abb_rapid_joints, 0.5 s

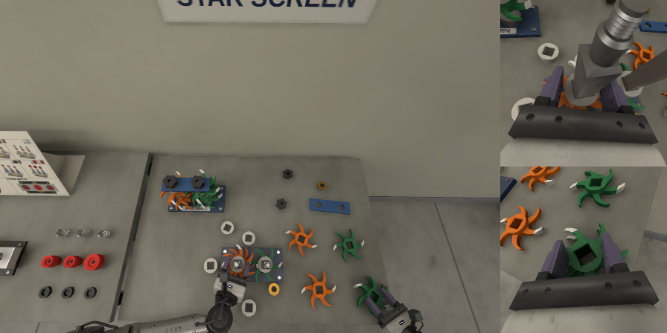R joints -10 63 -88 75 -112 -64 -16, 104 -442 53, 79 41 -45, 46 -89 0, 52. L joints -4 29 -81 104 -67 -61 -86, 211 42 112, 85 -27 -45, -30 -95 0, 58. Torso joints 593. Base. Head 0 66. Camera 219 0 919, 41 0 -91, 0 -100 0
T_ROB_R: MoveAbsJ [-9.5,62.5,-87.5,75.0,-112.1,-64.4,-15.6], vmax, fine, tool0;
T_ROB_R: g_MoveTo 51.7;
T_ROB_L: MoveAbsJ [-3.6,29.2,-81.5,103.5,-67.0,-61.0,-86.0], vmax, fine, tool0;
T_ROB_L: g_MoveTo 57.7;
Set_torso [593.0];
Set_base [0.0,0.0,0.0];
Set_head [0.1,66.0];

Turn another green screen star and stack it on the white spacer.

T_ROB_R: MoveAbsJ [-10.5,65.8,-86.7,81.5,-109.9,-63.3,-19.5], vmax, fine, tool0;
T_ROB_R: g_MoveTo 43.0;
T_ROB_L: MoveAbsJ [-4.9,30.2,-81.9,105.2,-68.2,-61.9,-86.1], vmax, fine, tool0;
T_ROB_L: g_MoveTo 66.7;
Set_head [0.2,66.0];
